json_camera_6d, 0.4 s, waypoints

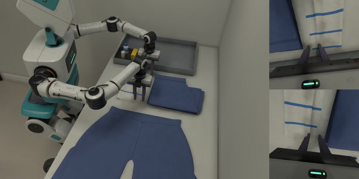R 27 49 1387, 0 73 69, 97 17 -18, 37. L 86 -112 1555, -1 73 69, -97 -18 18, 38. Base. Camera 1009, 1 -73 -69
{"right": {"position": [0.027, 0.049, 1.387], "rotation": [0.250, -0.666, 0.703, 0.968, 0.174, -0.179], "gripper": 0.037}, "left": {"position": [0.086, -0.112, 1.555], "rotation": [-0.260, 0.662, -0.703, -0.966, -0.185, 0.183], "gripper": 0.038}, "base": [0.000, 0.000, 0.000]}

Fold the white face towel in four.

{"right": {"position": [0.037, 0.050, 1.385], "rotation": [0.249, -0.666, 0.703, 0.968, 0.174, -0.178], "gripper": 0.034}, "left": {"position": [0.097, -0.109, 1.553], "rotation": [-0.260, 0.663, -0.702, -0.966, -0.182, 0.185], "gripper": 0.035}, "base": [0.000, 0.000, 0.000]}
